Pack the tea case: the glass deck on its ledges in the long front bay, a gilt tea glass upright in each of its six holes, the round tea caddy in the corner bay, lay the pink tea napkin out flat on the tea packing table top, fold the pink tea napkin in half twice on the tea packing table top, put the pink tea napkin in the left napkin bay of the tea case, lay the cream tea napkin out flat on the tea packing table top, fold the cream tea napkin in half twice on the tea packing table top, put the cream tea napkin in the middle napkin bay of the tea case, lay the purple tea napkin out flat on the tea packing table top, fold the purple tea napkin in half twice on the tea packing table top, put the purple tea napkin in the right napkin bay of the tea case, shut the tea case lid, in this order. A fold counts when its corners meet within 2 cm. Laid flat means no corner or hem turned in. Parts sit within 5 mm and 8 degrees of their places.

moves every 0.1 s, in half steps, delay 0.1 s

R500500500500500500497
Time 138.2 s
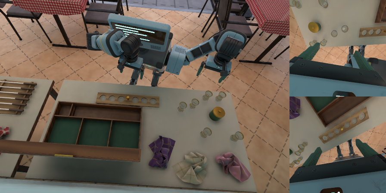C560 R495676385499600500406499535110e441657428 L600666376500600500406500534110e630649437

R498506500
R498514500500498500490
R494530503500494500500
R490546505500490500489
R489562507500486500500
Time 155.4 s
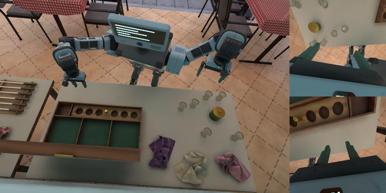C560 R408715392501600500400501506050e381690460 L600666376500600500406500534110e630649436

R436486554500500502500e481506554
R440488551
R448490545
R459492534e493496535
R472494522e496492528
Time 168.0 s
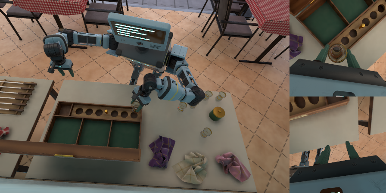C560 R389711408499600500400499506050e377690475 L498717353464591477447500584053e588698365

L492570501e510534497
L498552500e512524499
L500530500e506516499
L500514500e504508500
Le502500500
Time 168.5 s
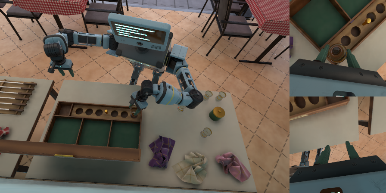C560 R389711408499600500400499506050e377690475 L496729353464590478447500585053e589704364

hold
hold
hold
L500502500
L500506500
L500508500
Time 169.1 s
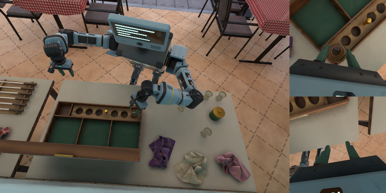C560 R389711408499600500400499506050e377690475 L496730353464591477447500585053e590704364

L500510500
L500510500
L500510500
L500510500
L500510502
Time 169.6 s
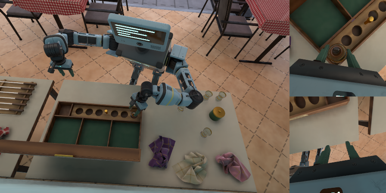C560 R389711408499600500400499506050e377690475 L496733353464591477447500585053e590706364

L500510502
L500510500
L500508500
L500508500
L500510500
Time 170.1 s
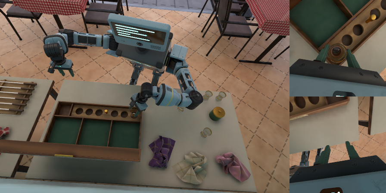C560 R389711408499600500400499506050e377690475 L496735353464591478447500585053e590707364

L500512500
L500512500
L500510500
L500510500
L500510500
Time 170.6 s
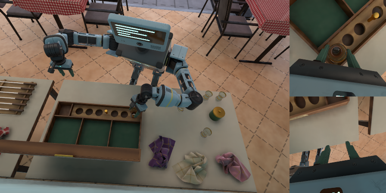C560 R389711408499600500400499506050e377690475 L496739353464591478447500585053e591709364

L500510500
L500510502
L500508502
L500506500
L500506498500500500500
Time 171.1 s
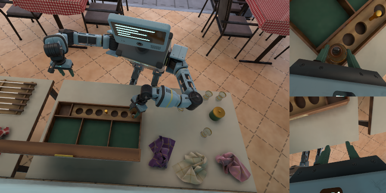C560 R390711408499600500400499506050e377690475 L496740354464590477447500585053e591710364

L500500500
hold
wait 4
L500500500500500500515
hold
hold
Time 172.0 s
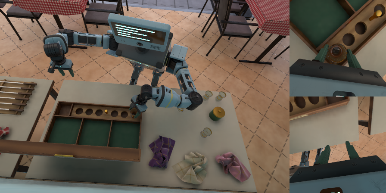C560 R389711408499600500400499506050e377690475 L496740354464590477447500585065e591710364

hold
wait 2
L502490500
L502474500
L502452500
L502436500
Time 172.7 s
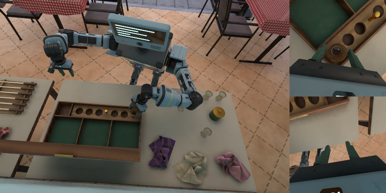C560 R389711408499600500400499506050e377690475 L497737354464590477447500585068e591708364

L508430499
L522430494500498500500
L545450486500490500500
L567472480500480500505e553486514
L582488477500476500500e570490520
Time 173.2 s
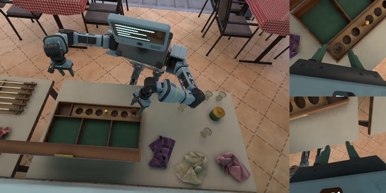C560 R389711408499600500400499506050e377690475 L504720352465590475442500582068e596701366

L592494474500476500500
L596500474500476500500
L594502474500478500500
L594500474500476500500
L594500474502476498500
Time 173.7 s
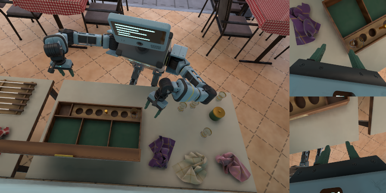C560 R389711408499600500400499506050e377690475 L527719345470590468427500568073e613702373

L594500474502476498500
L592502474500476500504
L592502474500476500500
L596500474500476500500e554502546
L598502474500476500500e552500548
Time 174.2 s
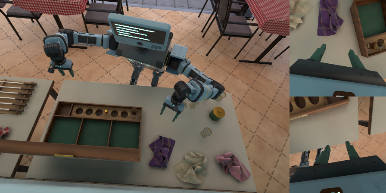C560 R389711408499600500400499506050e377690475 L553719339478590463413499550073e629705383

L598502474500476500503
L596502474500476498500
L598502474500476498500
L596500474500476500500
L596500474500476500500
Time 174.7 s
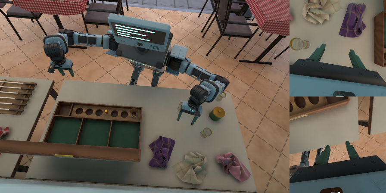C560 R389711408499600500400499506050e377691475 L583720331488590459404499527076e643706398

L596500474500476498500
L596500474500476500503
L596500474500476500500
L592502476500478498500
L573514482500482498500
